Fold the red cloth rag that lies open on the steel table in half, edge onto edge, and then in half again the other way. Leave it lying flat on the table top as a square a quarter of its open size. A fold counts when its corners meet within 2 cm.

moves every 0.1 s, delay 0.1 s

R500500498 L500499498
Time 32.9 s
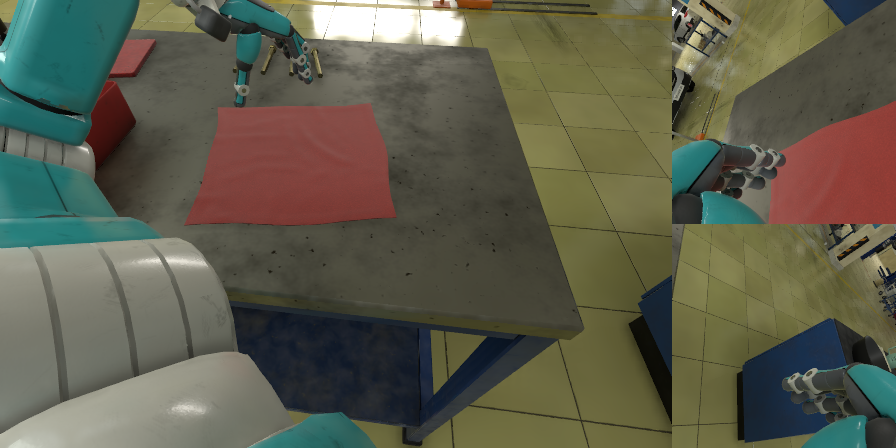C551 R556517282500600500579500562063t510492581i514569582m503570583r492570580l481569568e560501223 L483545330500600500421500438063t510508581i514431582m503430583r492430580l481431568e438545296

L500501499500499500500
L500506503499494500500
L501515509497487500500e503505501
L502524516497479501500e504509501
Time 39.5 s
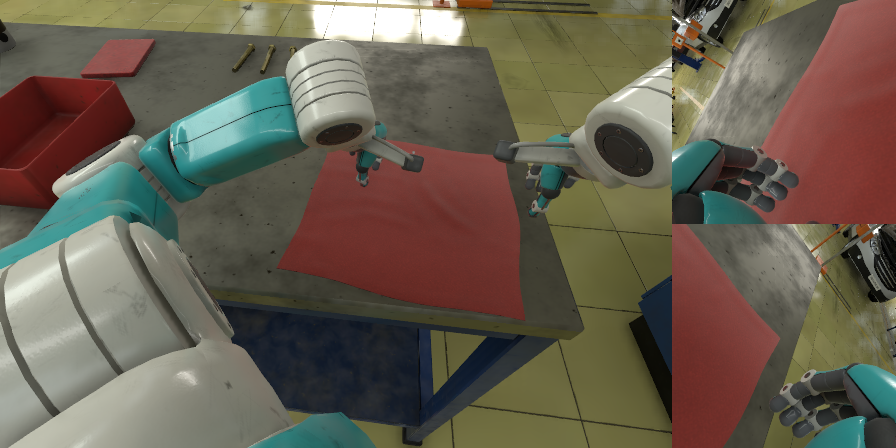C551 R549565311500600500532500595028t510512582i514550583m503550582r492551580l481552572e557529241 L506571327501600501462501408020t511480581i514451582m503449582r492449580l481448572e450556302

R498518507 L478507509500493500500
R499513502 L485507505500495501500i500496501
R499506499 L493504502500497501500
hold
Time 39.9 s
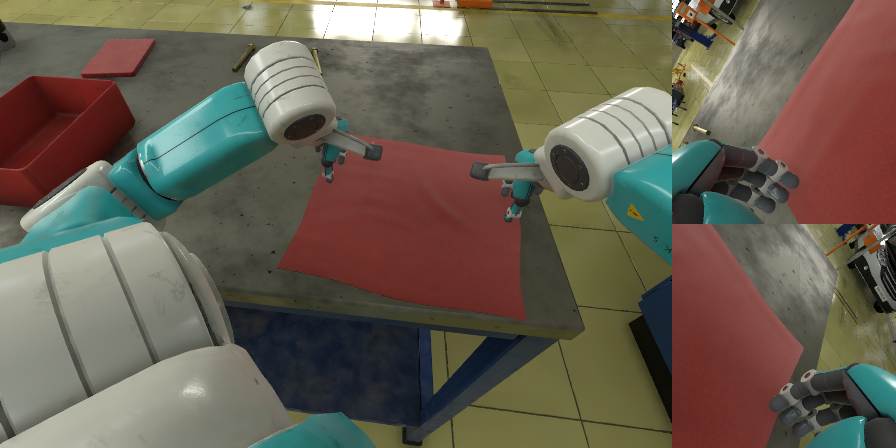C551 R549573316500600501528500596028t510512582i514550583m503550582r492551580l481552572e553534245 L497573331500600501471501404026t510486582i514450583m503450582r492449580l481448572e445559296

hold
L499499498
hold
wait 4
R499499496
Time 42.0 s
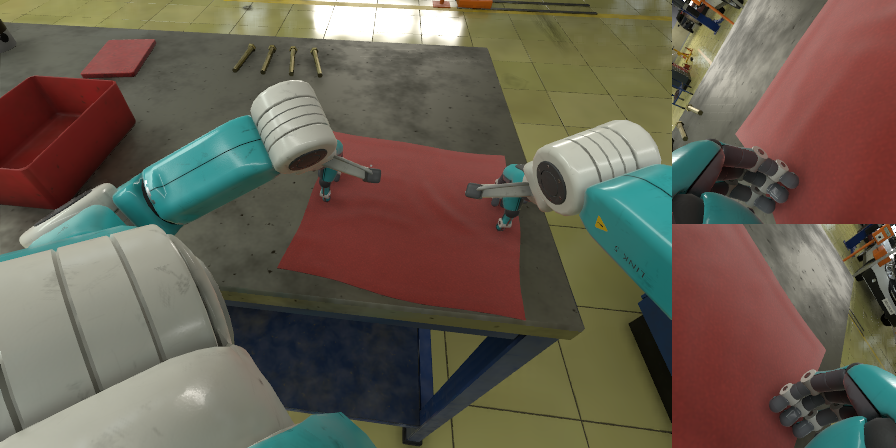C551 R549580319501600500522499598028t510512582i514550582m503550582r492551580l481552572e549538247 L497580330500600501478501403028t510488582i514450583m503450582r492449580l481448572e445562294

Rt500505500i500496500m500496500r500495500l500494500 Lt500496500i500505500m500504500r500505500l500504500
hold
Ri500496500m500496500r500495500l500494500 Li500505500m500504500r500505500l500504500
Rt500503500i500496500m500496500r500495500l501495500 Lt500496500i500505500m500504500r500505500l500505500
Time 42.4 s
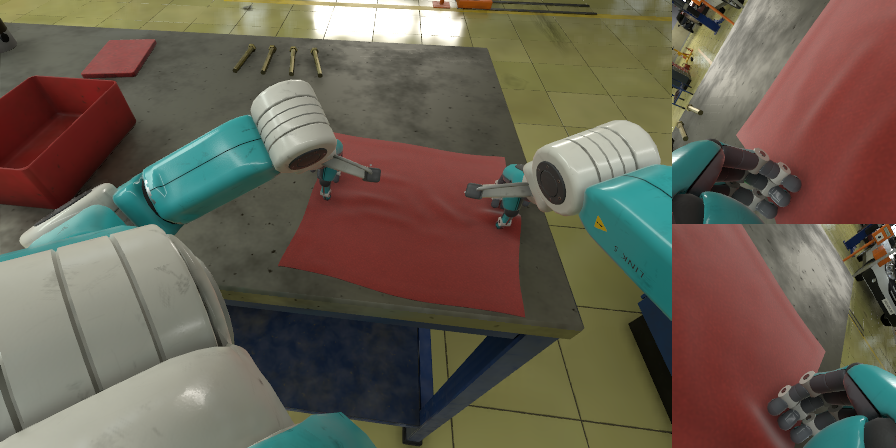C551 R549580319501600500522499598022t510515582i514547582m503547582r492546580l481546572e549538247 L497580331501600501478501403022t510485582i514453583m503454582r492453580l481452572e445562294

Rt500503500i500496500m500496500r500495500l501495500 Lt500496500i500505500m500504500r500505500l500505500
Ri500496500m500496500r500494500l500495500 Li500505500m500504500r500506500l501505500
Rt500503500i500496500m500496500r500494500l500496500 Lt500496500i500505500m500504500r500506500l501506500
Rt500503500i500496500m500496500r500494500l500496500 Lt500496500i500505500m500504500r500506500l500506500
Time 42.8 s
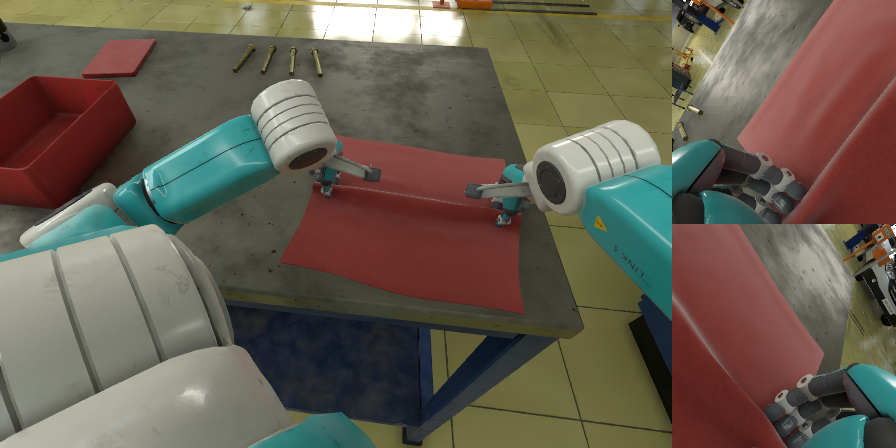C551 R549580319501600500522499598014t510518582i514543582m503542582r492540581l482540572e549538247 L497580331501600501478501403013t510482582i514459583m503459582r492460581l482458572e445562294

Rt500503500i500496500m500496500r500494500l500495500 Lt500496500i500505500m500504500r500506500l500506500
Rt500499500i500496500m500496500r500494500 Lt500496500i500505500m500504500r500506500l500506500
Ri500496500m500496500r500494500l500495500 Lt500495500i500505500m500504500r500506500l500506500
Ri500496500m500496500r500495499l501495500 Li500506499m500505500r500505499l501505500
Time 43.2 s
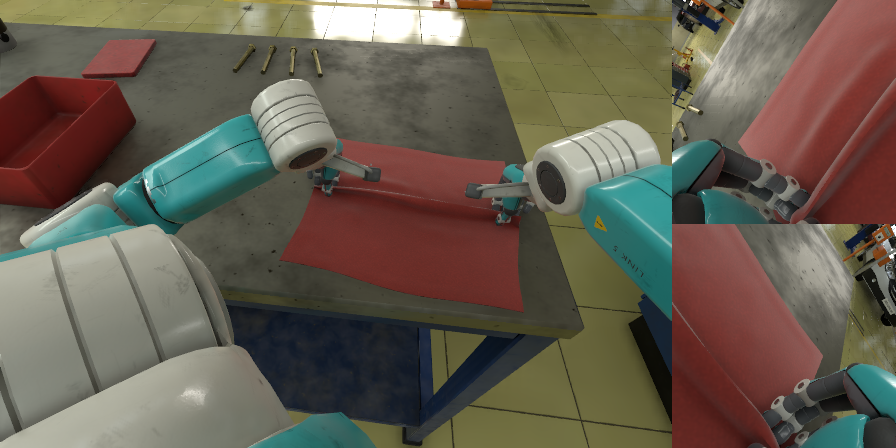C551 R549580319501600500522499598007t510520582i514537582m503537582r492532581l482535572e549538247 L497580331501600501478501403005t510479582i514465583m503463583r492467581l481466573e445562294

Ri500496500m500496500 Lt500493500i500506498m500505500
Ri500496500m500496500 Lt500498499i500505498m500506500
Ri500496500m500496501 Lt500490497m500503499
Ri500495498m500496500 Lt501479492i498508496m501506497
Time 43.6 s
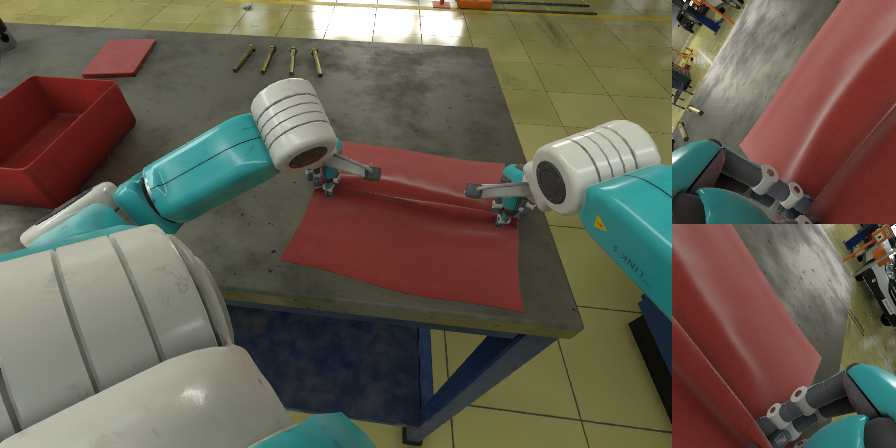C551 R549580319500600501522499598005t510518582i514533583m503532582r492528580l482530572e549538247 L497580331501600501478501403002t511479583i514469582m502466584r492471580l482469573e445562294

Rt500505499i500497499m500500499 Lt502471486i497512494m501507496
Rt501516495i499494497m500498498 Lt502470485i497513493m501508496
Rt502524491i499491495m501496497 Lt502471485
Rt502524489i499489494m501494497 Li497514492
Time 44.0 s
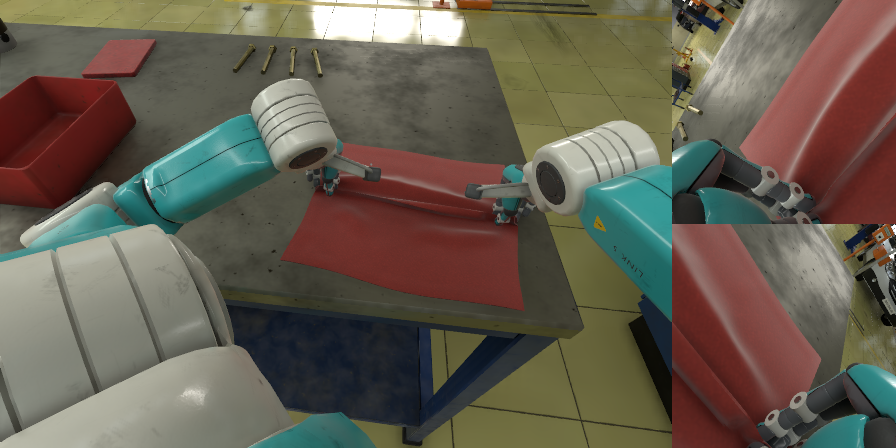C551 R549580319500600500522500598000t511521581i513530582m502530582r492528580l482530572e549539248 L497580331501600501478501403000t511477583i515468583m504468582r492471580l482470573e445562294

hold
R499500498i499487493 L501501498i498516492
R498499499t503523489m501493497 L502500498
R497496499 L502497498
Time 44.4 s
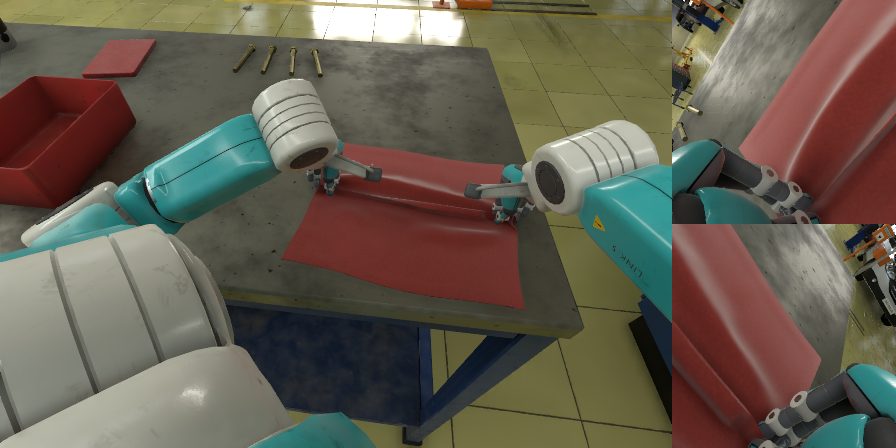C551 R549580319501600500522500598000t511522581i513531582m502530582r492528580l482530572e549539248 L497580331501600501478501403000t511476583i514468583m505468582r492471580l482470573e445562294

R498492498 L501493498
R499484497t502523489 L500484498
R499478496m500492495 L499478497
R499483496 L499483498
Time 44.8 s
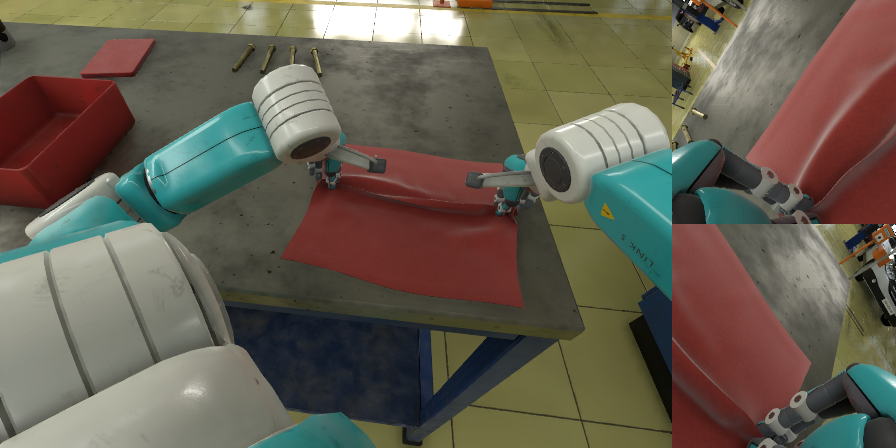C551 R548575319501600500522500598000t511523581i514531582m504531583r492528580l482530572e549537247 L497575330500600501478501403000t511477583i514468583m505468582r492471580l482470573e446561295

Ri498486492
hold
hold
Rm501491495
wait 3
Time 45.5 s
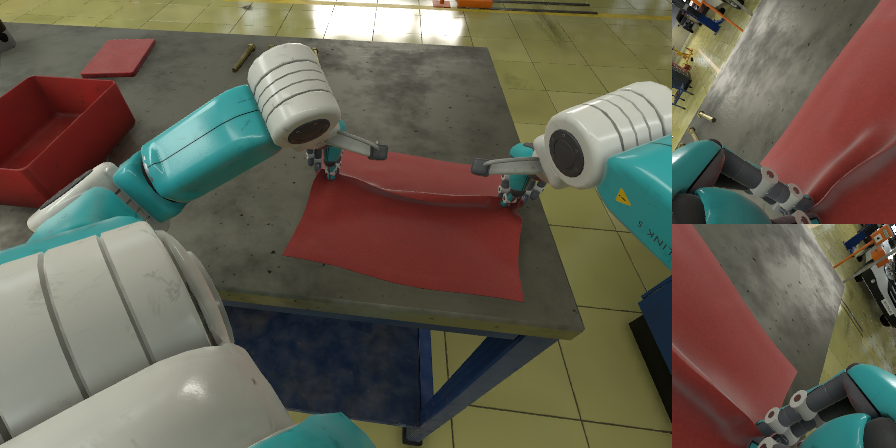C551 R548573319501600500522500598000t511523581i514531582m503530583r492528580l482530572e550534247 L497573330500600501478501403000t511476583i514468583m505468582r492471580l482470573e446559297

L499499498
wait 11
R501496497503502498500 L503496502503502498500
R502492497506505497500 L507491507506504497500
R504487498509507495500 L512487512509507495500
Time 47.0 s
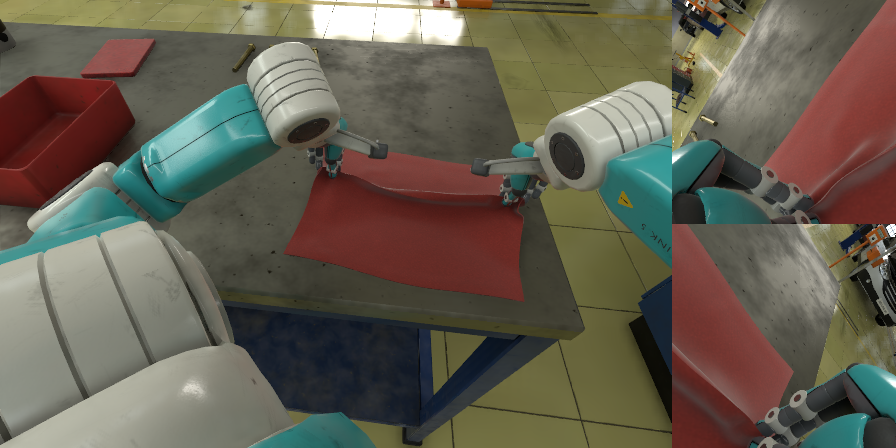C551 R549572319502600503524497597000t511523581i514531582m503530583r492528580l482530572e550534246 L498572331502600503476503403000t511476583i514468583m505468582r492471580l482470573e446559297

R506485499512509494500e508499495 L515486515511509493500
R507483499513510493500e507500495 L517485518513510493500
R508483499513511493500 L518485519514510493500
R508483499513511492500 L518485519513511492500
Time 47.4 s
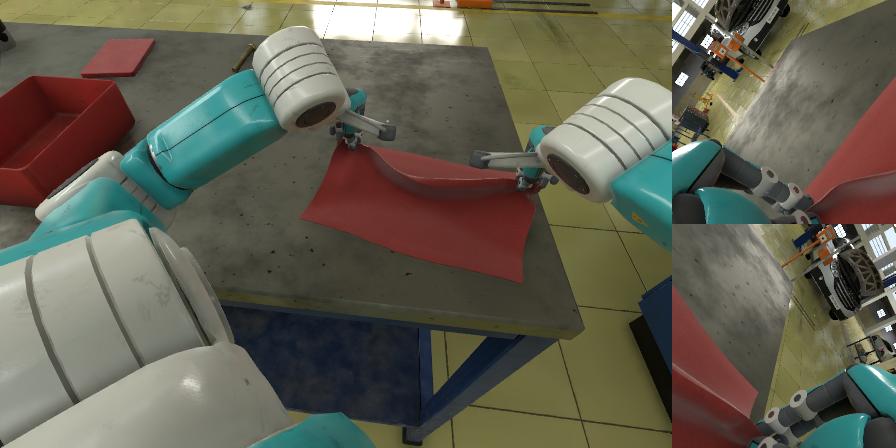C551 R552566319512598518535479591000t511524581i514531582m503530583r492528580l482530572e554533244 L505566339512598518465521409000t511476583i514467583m505467582r492471580l482470573e448558299

R508484499513510492500 L517486519513511492500
R508484499513510493500 L517486519513510492500
R508484500514510493500 L518485518514510492500
R507483500514511492500 L517484518514510492500
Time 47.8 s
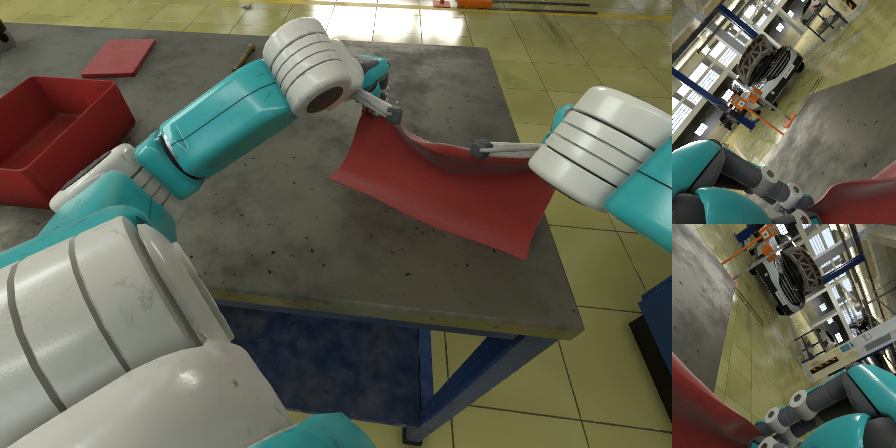C551 R556559320526591533545458579000t511524581i514531582m503530583r492528580l482530572e556531243 L513560348526591533456542421000t511476583i514467583m505467583r492471580l482470573e450557301

R506482499513511492500t502522489 L516484518513510493500
R505482499513510493500 L516483518513511493500
R505483499513510493500 L515481517513511492500
R503483498513510493500 L512478512513510492500
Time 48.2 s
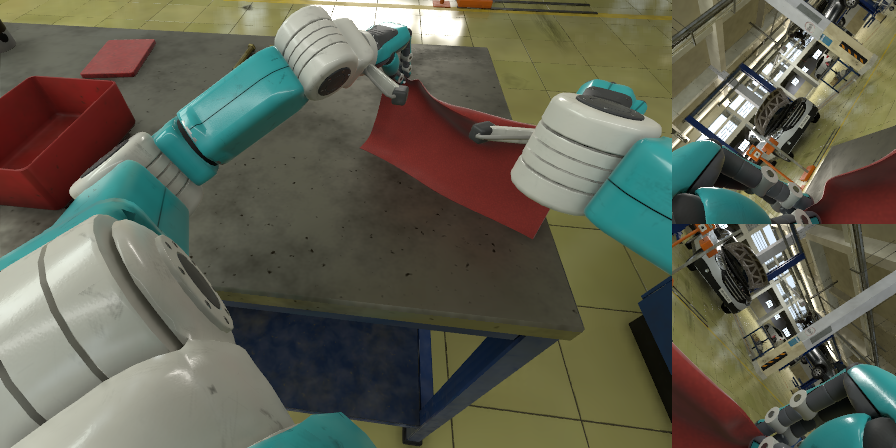C551 R559552321541580544550440562000t511524581i514531582m503530583r492528580l482530572e555530243 L521553356541580544450560438000t511476583i514467583m505467583r492471580l482470573e454556303

R498485496512510493500 L505479505512509493500
R487496487508507495500 L491493491508506495500
R477510477 L478509479503503498500
R475521473498500502500 L475520474498501502500
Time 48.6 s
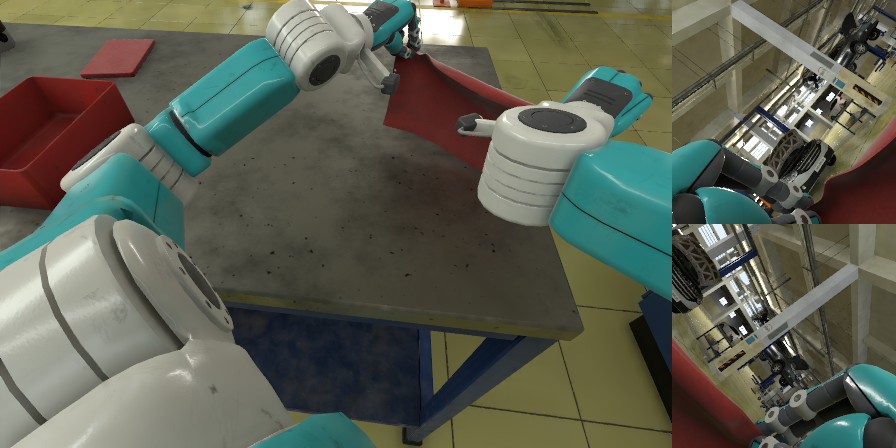C551 R556548318553569549551428547000t510524581i514531582m503530583r492528580l482530572e552528245 L521548357552570549449572452000t511476583i514467583m505467583r492471580l482470573e452554303

R478526476494500506500 L477524476495500506500
R481527480491500510500e502518500 L480527480491500510500
R482528483489500513500e502524499 L482528482489500512500
R483528483487500514500e501527498 L483528483488500513500
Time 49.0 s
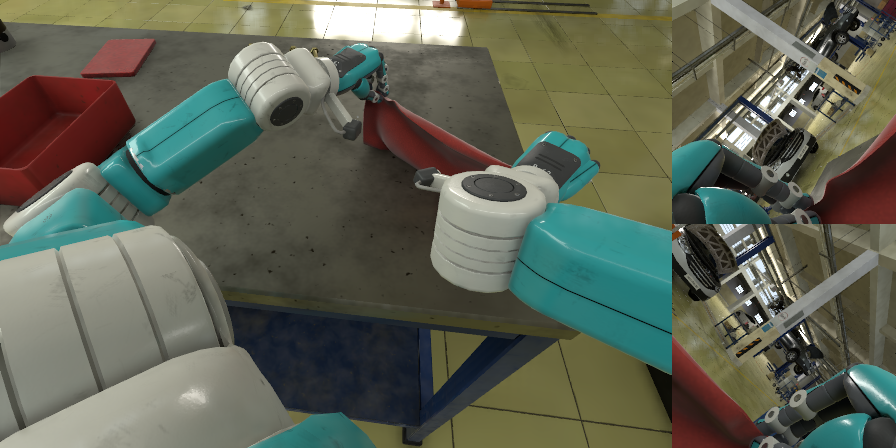C551 R547559310545578543557438553000t510524581i514531582m503530583r492528580l482530572e554531244 L511559348545579542443562446000t511476583i514467583m505467583r492471580l482470573e444558296

R484528483487500513500 L483527483488500514500
R484527484488500513500 L484527483488500514500
R484526484488500513500 L484526484488500513500
R485521485489500511500 L485521485489500511500
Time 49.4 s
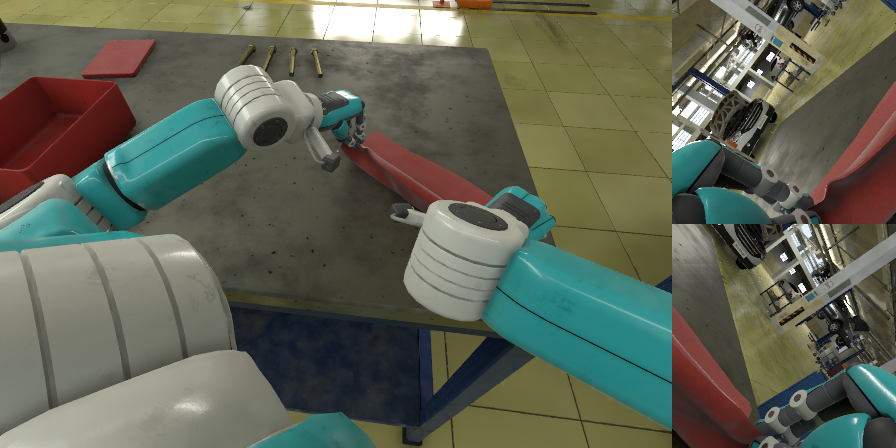C551 R540571303529592527567460562000t510524581i514531582m503530583r492528580l482530572e554541243 L504571342529592527433540437000t511476583i514467583m505467583r492471580l482470573e439558291

R486516486491500509500 L486515486491500510500
R488509488494500507500 L488509487493500508500
R490505490495500506500m501492495 L490505490495500505500l499500500
R494502493t501514494i499493497m500499498r499505501l498505501 L494501493497500503500t501481491i499509496m498502498r499495501l499497501
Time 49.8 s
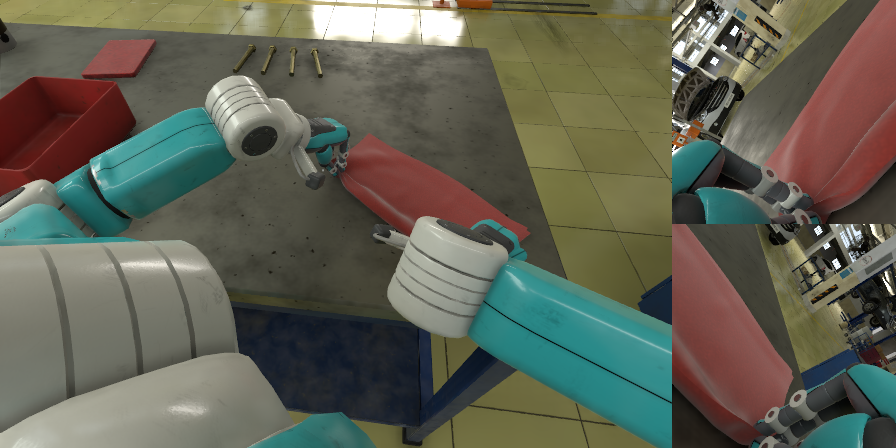C551 R534578298517597516571476566000t510524581i514531582m503530583r492528580l482530572e554544243 L499578336517597516429523433000t511476583i514467583m505467583r492471580l482470573e437557289

R497500496t500500499i500507501m500511500r499514502l497514502 Lt500498498i500493501m499492500r499486502l497486501
Rt499489501i500516501m500517500r499520501l499518501 L499499498t499511499i500485500m499485500r500481501l499481500
R499497498t499486501i499518500m501515500r500517500l501516499 L499498498t499515500i499484500r500484500l501484499
R499494497t500488501i499514499m500511499r501508499 L499495497i499488499m499490500r501494499l501491498
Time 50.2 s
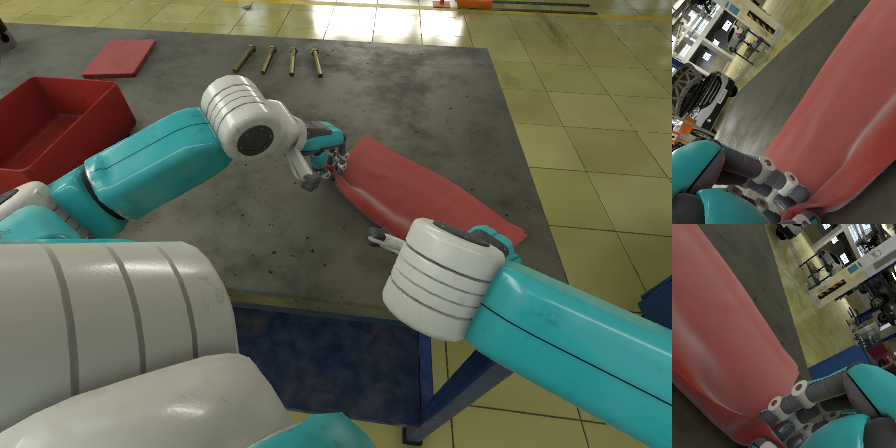C551 R533578297515598514572479567012t510520581i515541583m502543583r490544581l480546574e554545243 L498578335515598514429520433013t511480582i514458583m503456583r491456581l481456575e436557288

R499490497i499506499r501504499l501504499 L499490496t499504500i500497499m499497500r501498499
R501483498500498501500t500498500m500502500r501501499 L504483495499496501500t500511500i500489500m500488500r501488499l501492498
R506476499499496503500 L512478494497493502500t500519499i500482500m500481500r500481500l499481495
R516473501499493505500e516476491 L524479491496490503500t500518499m500482500r500484500
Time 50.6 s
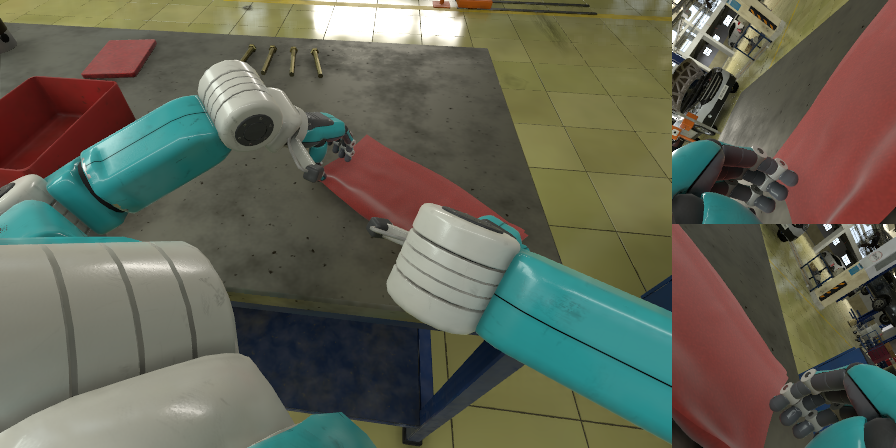C551 R533573297514598514570480568029t510511582i514550582m503550582r492550580l482552572e555542243 L499573334514598513431519430039t510493582i514445583m503445583r492445581l482446573e436556289

R525474503498490507500e521471484 L533483487496488503500i500491499r500491499l500490496e519460536
R533478505498488508500e521479481 L538490484495487504500i500496499r500495499
R536484505498487508500 L537497484495487504500
R536491505498488507500 L533503486496488503500r500498500
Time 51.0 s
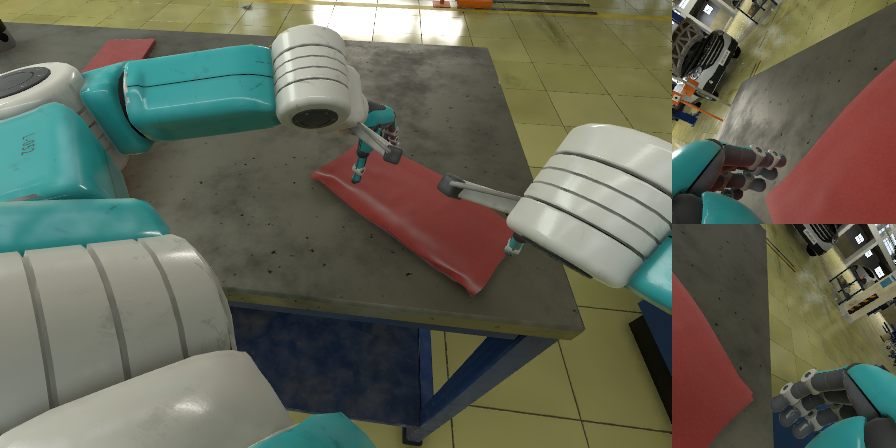C551 R544563299502599512561489578029t510511582i514550582m503550583r492550580l482552572e562533237 L512567329506599508443510419063t510508581i514431582m502431583r492431580l482432568e444540303

R533495505499490507500 L530507488496489502500
R527498504499491506500 L523511490496491502500
R521499503499493504500 L515513492497493501500
R511499501500496502500 L507509495
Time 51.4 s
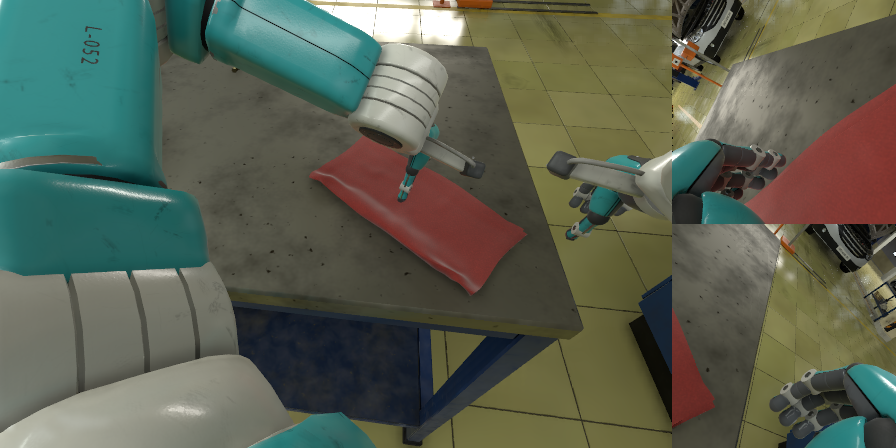C551 R556561301491599510550496586029t510511582i514550582m503550583r492550580l482552572e567532231 L523571325501600503455504411063t510508581i514431582m502430583r492430580l482432568e462517310

hold
R500500498 L499499498500500500500
hold
hold
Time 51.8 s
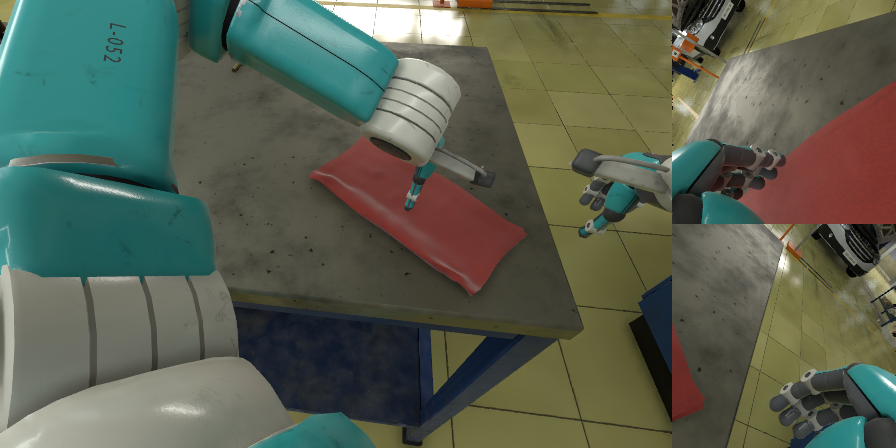C551 R558561302490599510548496588029t510511582i514550582m503550583r492550580l482552572e567533230 L524573325502600502457503410063t510508581i514431582m502430583r492430580l482432568e466516310

L500499499
hold
R499500499
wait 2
R499499498
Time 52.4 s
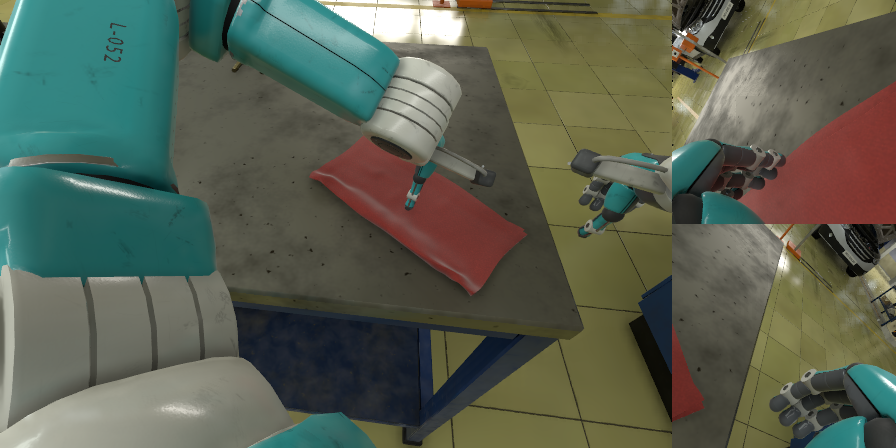C551 R558561302490599510548496587029t510511582i514550582m503550583r492550580l482552572e567533230 L524573325501600502457503410063t510508581i514431582m502430583r492430580l482432568e466516310

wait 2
L499505498
L499511498
L500513498
L500513499
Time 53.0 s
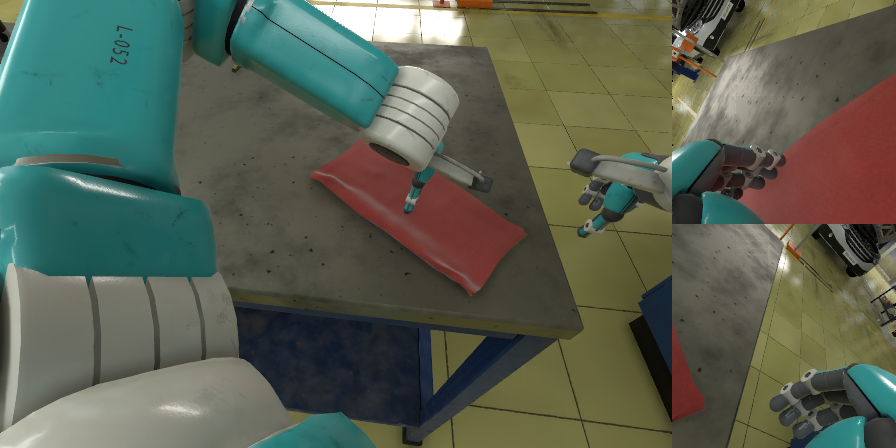C551 R558561302490599510548496587029t510511582i514550582m503550583r492550580l482552572e567533230 L524575325501600502457503410063t510508581i514431582m502430583r492430580l482432568e467517311

L499511499
L499507499
L500503498500503500500
L500501497500506500500
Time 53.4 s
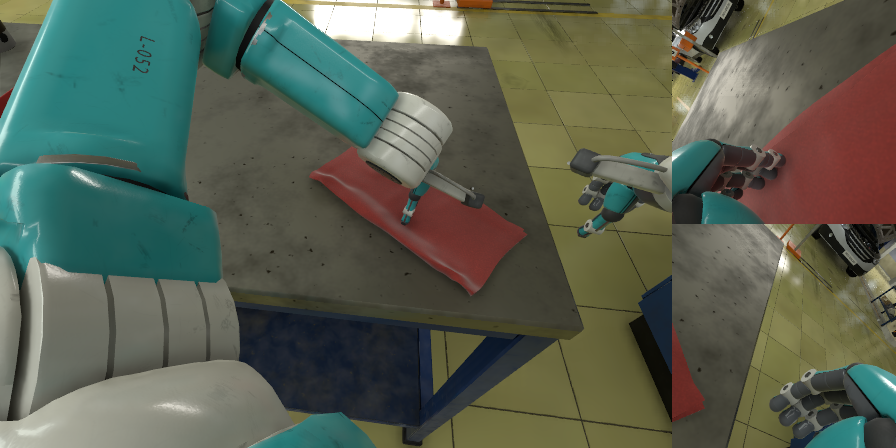C551 R558561302490599510548496587029t510511582i514550582m503550583r492550580l482552572e567533230 L524580325501600502457503410063t510508581i514431582m502430583r492430580l482432568e468519311

L500501497500510500500
L500501497500514500500
L500501497500517500500m501500500
L499501496500519500500t500498501
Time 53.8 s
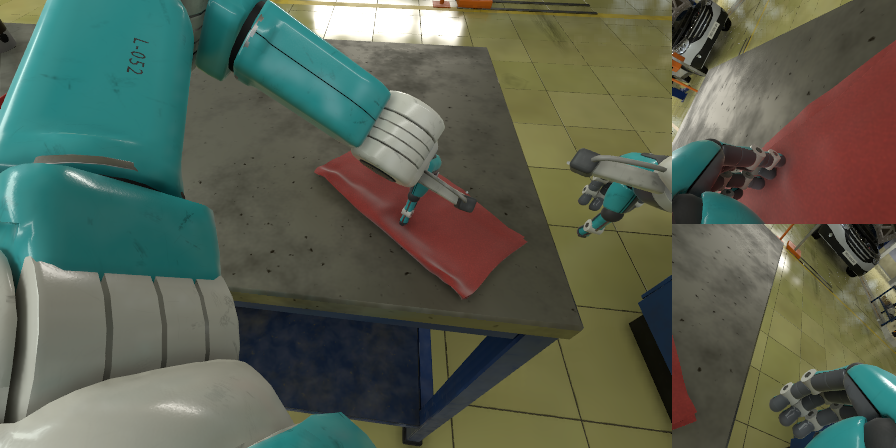C551 R558561302490599510548496587029t510511582i514550582m503550583r492550580l482552572e567533231 L524580324502600502445503417063t510509581i514431582m502430583r492430580l482432568e466519311

L500501496500519500500
L500501496501519500500m501501500
L500501496501520500500t499498501
L500501495500520500500
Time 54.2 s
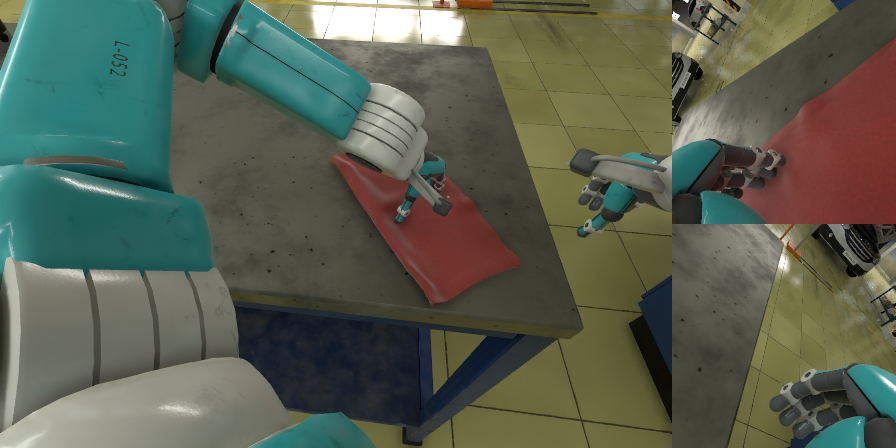C551 R558561302490599510548496587029t510511582i514550582m503550583r492550580l482552572e567533231 L525580323502600502425503434063t511509581i514431582m503430582r492430580l482432568e463520311

L500501496500520500500t498497501
L500501496500519500500e503495499
L500501496500519500500t497497501e506492499
L499501495500520500500m500501501e512486498
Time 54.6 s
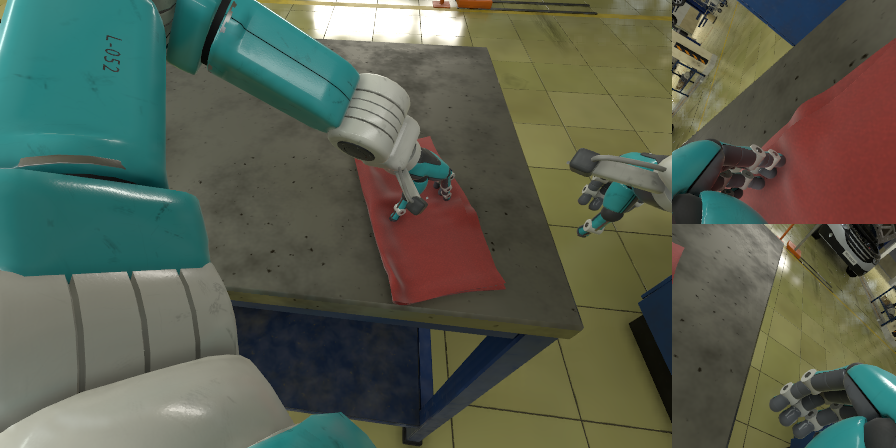C551 R558561302490599510548496587029t510511582i514550582m503550583r492550580l482552572e567533231 L525580322502600501410502457063t511509581i514431582m503430582r492430580l482432568e462518310

L499501496500520500500e517483498
L500501497500518499500e508497501
L501501497501518499500
L501501495500519500500
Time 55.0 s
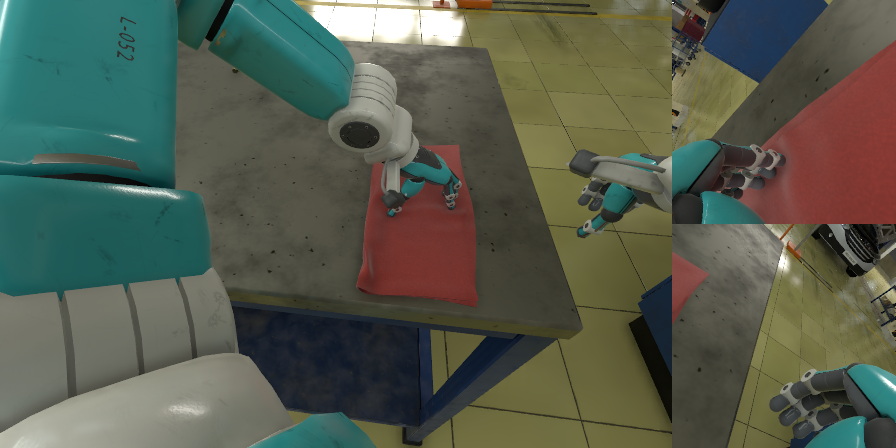C551 R558562302490599510548496587029t510511582i514550582m503550583r492550580l482552572e567533231 L525580321502600500402502482063t509508581i514431582m502430583r492430580l482432568e465514309

L500501495500520500500
L500501495500520500500
L500501495500520500500
L500501495499520500500
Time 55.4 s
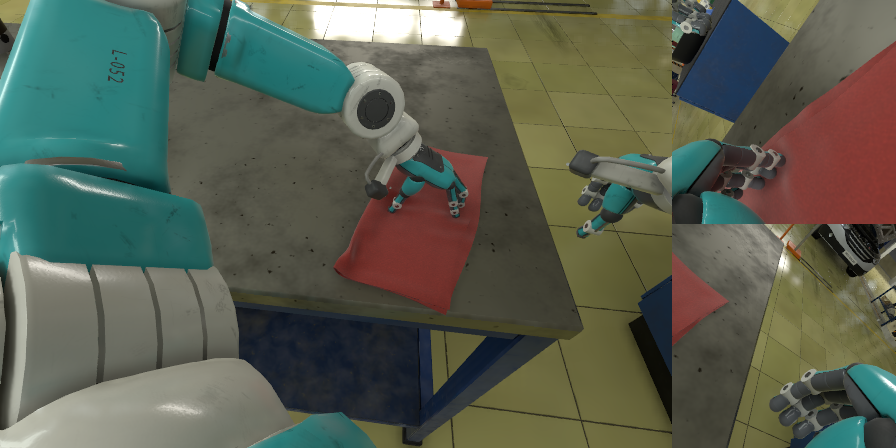C551 R558562302490599510548496587029t510511582i514550582m503550583r492550580l482552572e567533231 L526580320502600500400502509063t509508581i514431582m502430583r492430580l482432568e462523311

L500501495499519500500t500497501
L500501495500517500500m501502501
L500501495500514500500
L500500496500511500500
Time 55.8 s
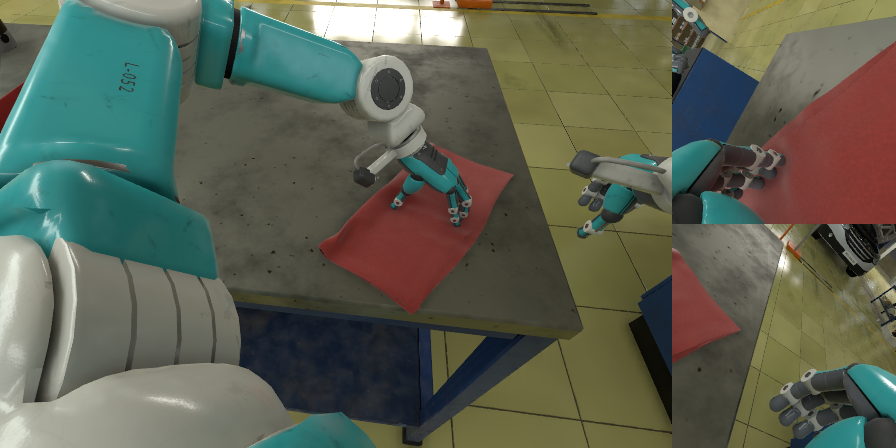C551 R558562302490599510548496587029t510511582i514550582m503550583r492550580l482552572e567533231 L526580319502600499406502535063t510508581i514431582m502430583r492430580l482432568e463526312

L499495497500507500500
L498489498500502500500t500494501i500503501m500506500r500505500l500503502
L498486500499495500500t500487500i500511500m500512499r500512500l500509504
L498487500499489500500i500511500r500512500l500510504
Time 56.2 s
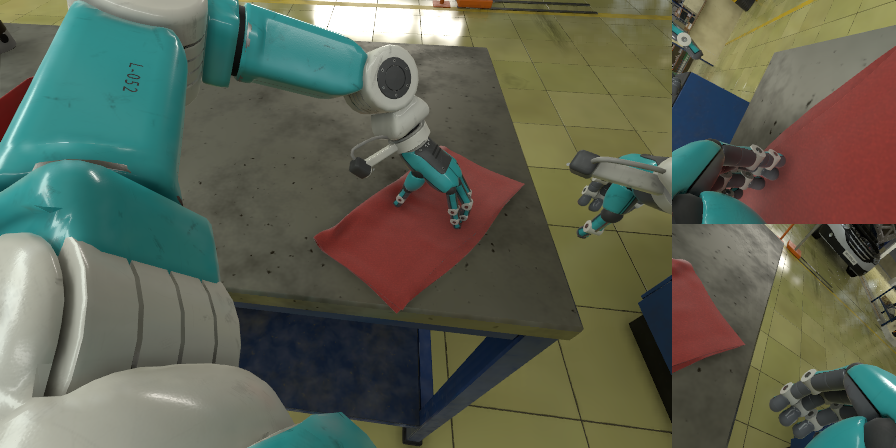C551 R558562302490599510548496587029t510511582i514550582m503550583r492550580l482552572e567533230 L526578318502600499410502544063t509505582i514431582m503433583r492431580l482433568e463525312

L497488501498485499500t500490500i500510500m500512500r500512500l500510502
L496489502498483499500t500495500i500506500m500505500r500505500l500507501
L496490503498482500500t500495500i500505500m500505500r500505500l500505500
L496491504498482500500i500504500m500503500r500504500
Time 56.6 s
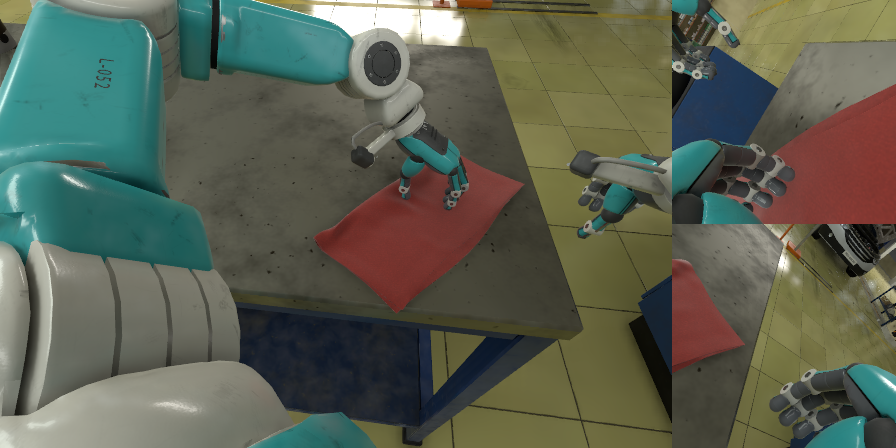C551 R558562302490599510548496587029t510511582i514550582m503550583r492550580l482552572e567533230 L525574320503600496403504526036t510492582i514445583m503446583r492446580l482445572e459524310

L495493505498483500500t501495500i500502500m500502500e494496497
R499500498 L493494506498483500500t501485497i500507499m500504499
R493501501 L493495506498482500500t501500500i500501500m500501500
R485502505499500500500 L493496506498482500500t500504500
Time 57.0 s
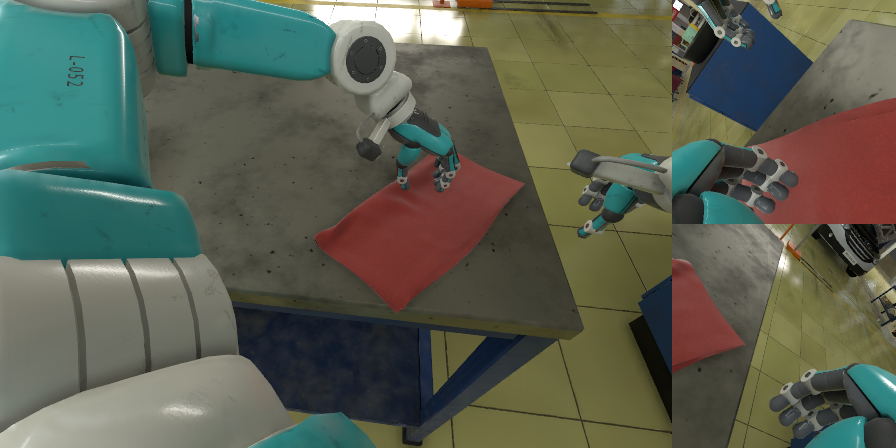C551 R558561302490599510548496587029t510511582i514550582m503550583r492550580l482552572e567533230 L523571322504600494400504501024t510484582i514450583m503450582r492449580l482448572e455523309

R475504511 L493498506498482500500i500498500
R468506515 L493500507498482500500
R466510516 L493501506498483500500
R467513514 L493502505498483500500
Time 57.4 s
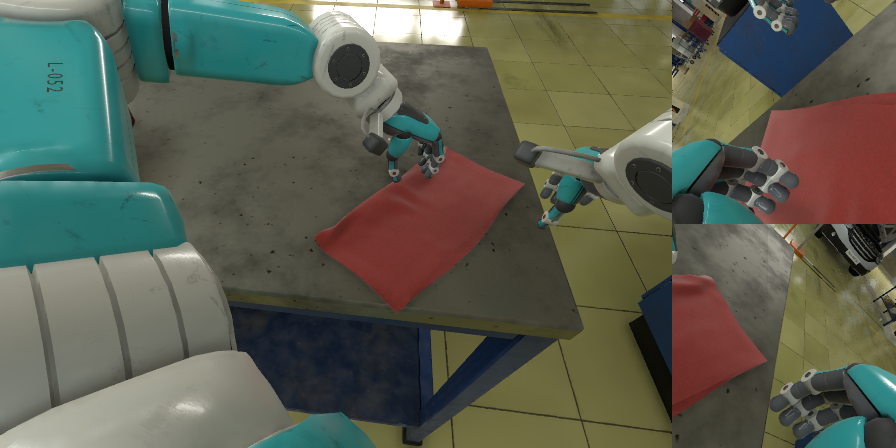C551 R549563307490599508548497588029t510511582i514550582m503550583r492550580l482552572e562533237 L521570326506600492403504474028t510488582i514450583m503450583r492450580l482448572e452525308

R473515511 L493504505498483500500
R479516508 L494505504499484500500
R487516505 L496506501499486500500
R493513501 L497505499499488500500
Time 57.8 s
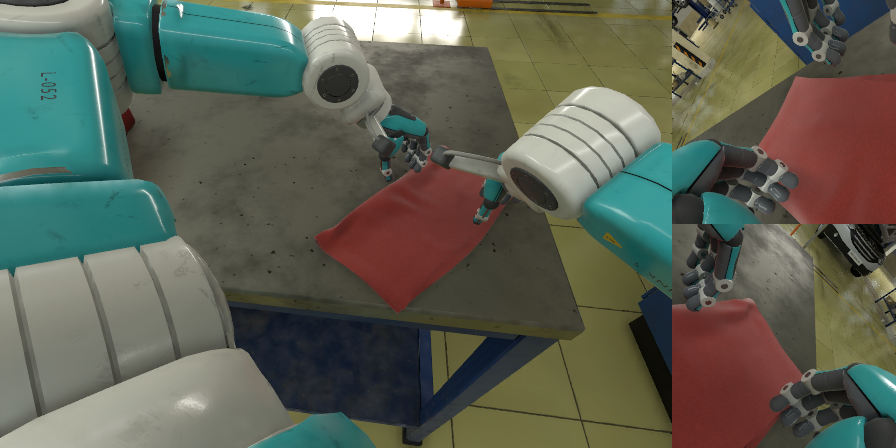C551 R538570312490599509548497588029t510511582i514550582m503550583r492550580l482552572e555536243 L519572329508599491412503452028t510488582i514450583m503450583r492450580l482448572e450527307

R498508499 L498503498499493500500
hold
hold
hold
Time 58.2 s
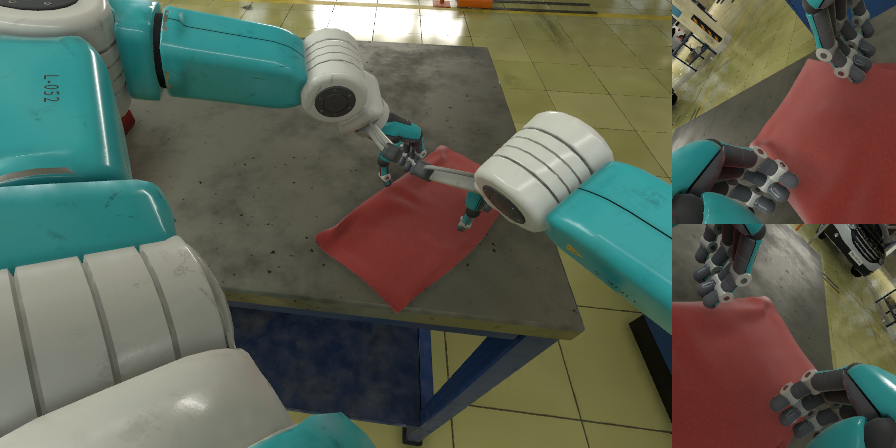C551 R536573313490599509548497588029t510511582i514550582m503550583r492550580l482552572e553538244 L519574329509599491418502443028t510488582i514450583m503450583r492450580l482448572e450527307

hold
L499499498
hold
L498499498
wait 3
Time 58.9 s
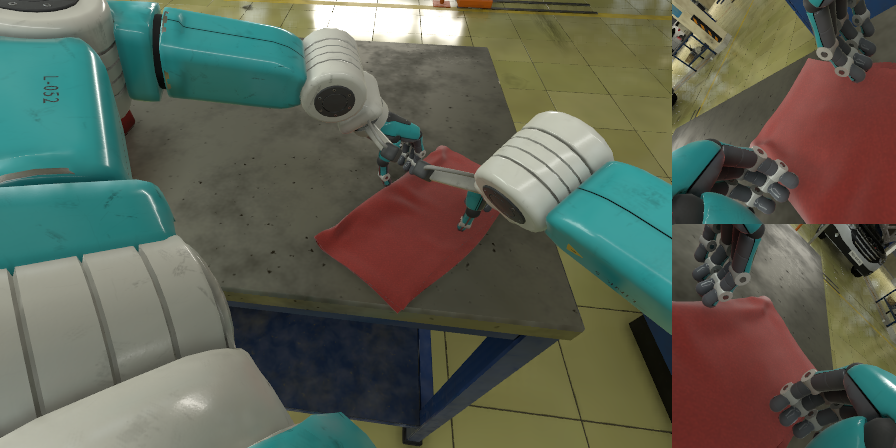C551 R536573313490599509548497588029t510511582i514550582m503550583r492550580l482552572e553538244 L518574329509599491418502443028t510488582i514450583m503450583r492450580l482448572e450527307

R499506499500502500500 L500505499500502500500
R499512499500504500500 L501511501500503500500
R499513499 L500513501500503499500
R499511499500502500500 L499511499
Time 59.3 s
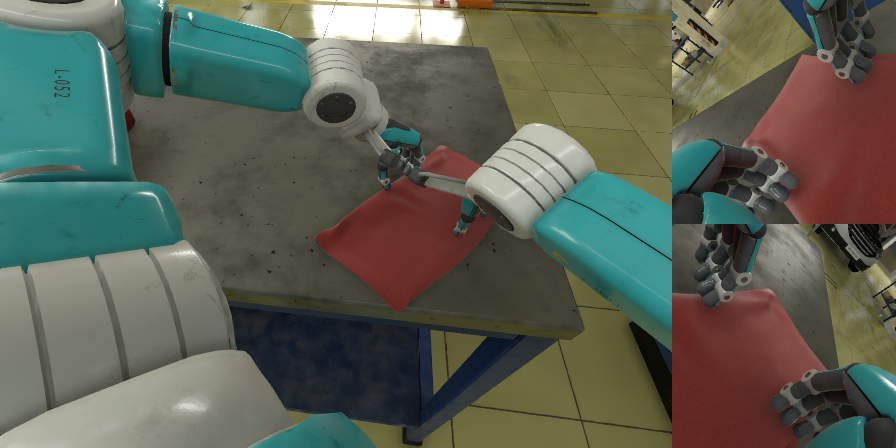C551 R536577313490599509551498586029t510511582i514550582m503550583r492550580l482552572e552539245 L519577330509599490416502445028t510488582i514450583m503450583r492450580l482448572e451526307

R499508498 L499507498
R499505498 L499504498
L499502498
R500502498
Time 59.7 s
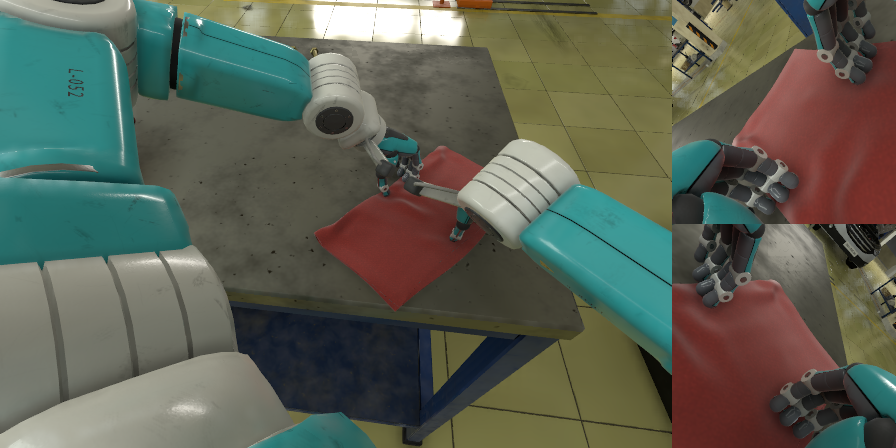C551 R536580314490599509552497585029t510512582i514550582m503550582r492550580l482552572e552541245 L519580330510599491416503446027t510488582i514450583m503450582r492450580l482448572e453526308

Lt500501501
Rt500505500i500496500m500496500r500495500l500496500 Lt500496501i500505500m500504500r500505500l500505500
hold
Ri500496500m500496500r500495500l500496500 Lt500495500m500505500r500505500l500505500
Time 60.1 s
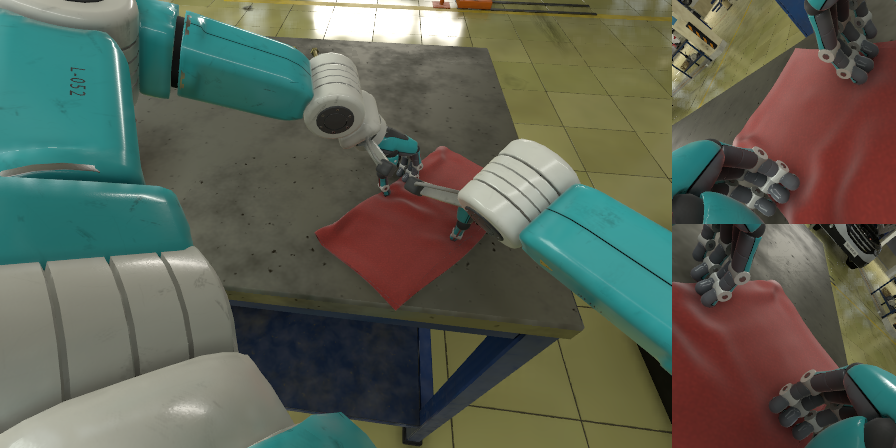C551 R536580314490599509552498585025t510513582i514548582m503548582r492548580l482549572e552541246 L519579331510599490416503446024t510487582i514452583m503452583r492452580l482451572e453525309

Rt500504500i500496500m500496500r500495500l500495500 Lt500494500i500504500m500505500r500505500l500505500
Ri500496500l500495500 Li500504500m500505500r500505500l500505500
Rt500503501m500496501r500495500l500495500 Lt500495500i500504500m499505500r500505500l500506500
Rt500503501i500496501m500497501r500495500l500494500 Lt499495500i500505500m499505500r500505500l500506500
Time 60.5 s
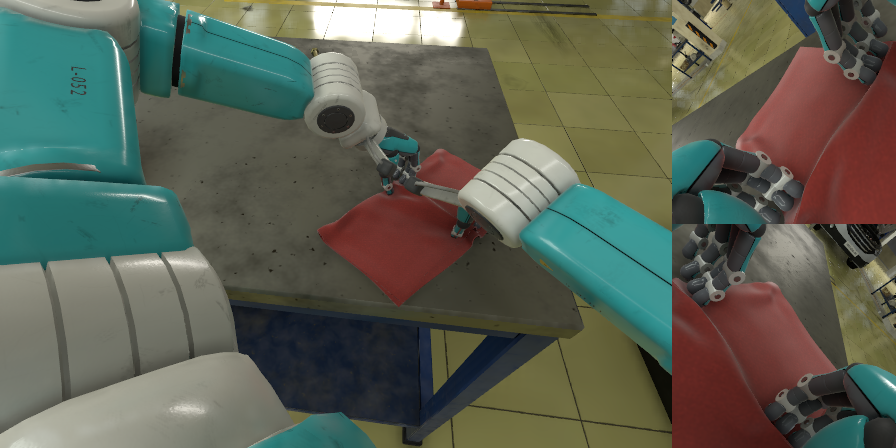C551 R536580314490599509552498585017t510517582i514543582m503544582r492542580l481544572e551541246 L519579331510599490416503446015t511482582i514457583m503457583r492459580l482457572e454525309

Rt499504500m500496500r500495500l500494500 Lt499494500i500505500m500505500r500505500l500506500
Rt499506500i500495500m499495500r500495500l501494500 Lt499494500i500505500m500505500r500505500l500506500
Rt499506499i500493499r500495500l501494500 Lt499493499i500505500m500505500r500505500l501506500
Rt500505500i500493500m500496501r500495500l500494500 Lt499492499i500506500m500505500r500505500l501506500
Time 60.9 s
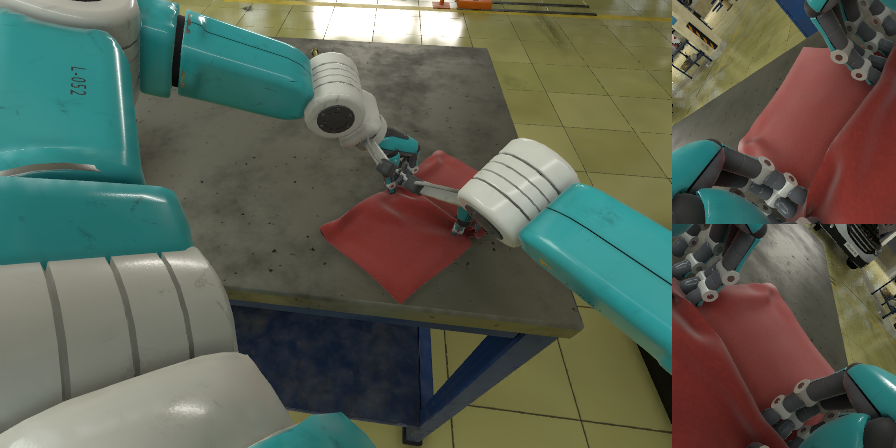C551 R536579314490599509552498585007t510521582i514539583m503539582r492536580l482536573e551541246 L519579331510599490416503446007t510479583i514462583m503462583r492465580l481465572e454525309

Rt500505500i500494500m500496501r500495500l501495500 Lt499496499i500507499m500503500r500506500
Rt500506500i500494499m500495500r500494500 Li500507498m500501499
Rt500508499i500493498m500499500 Lt500490497i500505498m500503498
Rt500510497i499495498m500497499 Lt501480493i499509496m500505498
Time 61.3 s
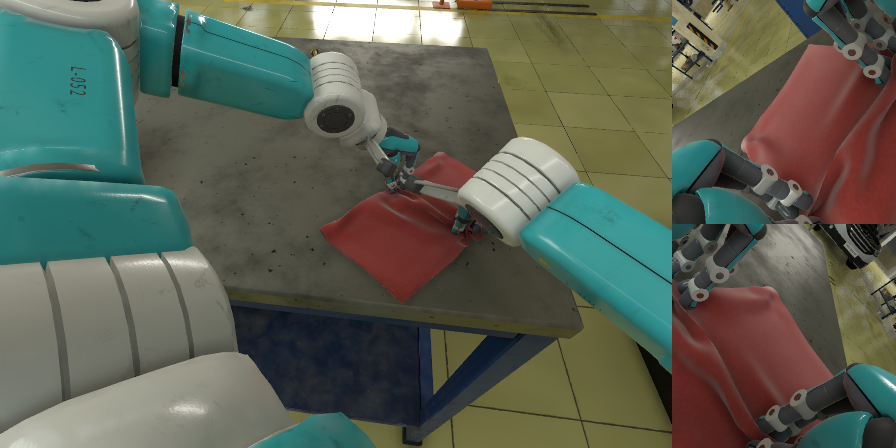C551 R536579314490599509552497585003t510522583i514534583m503536583r491531581l482531573e551541246 L519579331510599490416503446004t511479583i514466583m503463583r492471581l482470572e453525309

Rt501520492i498490495m500494497 Lt502473487i498512494m500508497
Rt503528486i497485493m500491496 Lt503472485i498514493m500509496
Rt503529484i497484492
L498502498500500501500i498515493
